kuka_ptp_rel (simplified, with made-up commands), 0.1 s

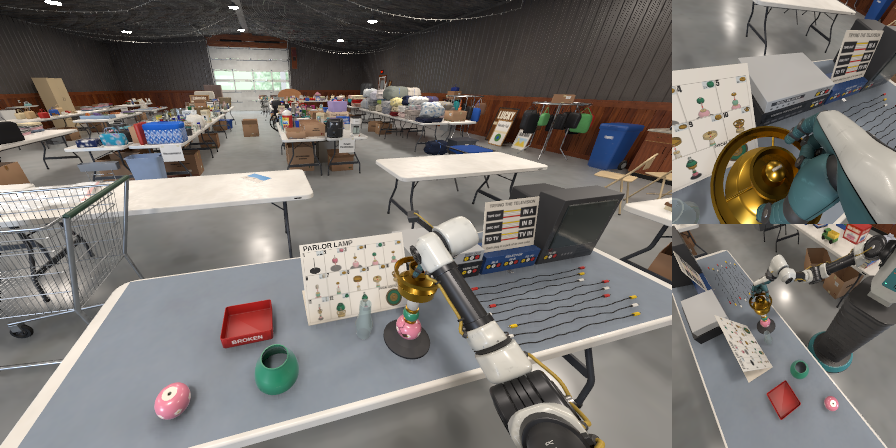R joints 28 43 95 20 -87 64, 536 -517 1067, 29 18 -94, 50 -86 -1, 54, tips 15 0 124, 15 94 126, 6 44 74, -10 40 66, -21 39 59. Torso joints 399. Base. Camera 81 -43 1530, 81 -35 -47, -40 -92 0

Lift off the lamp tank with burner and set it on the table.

PTP_REL {A1 -0.02, A2 -0.15, A3 -0.08, A4 -0.14, A5 0.08, A6 -0.02}
GRIP(54.0)
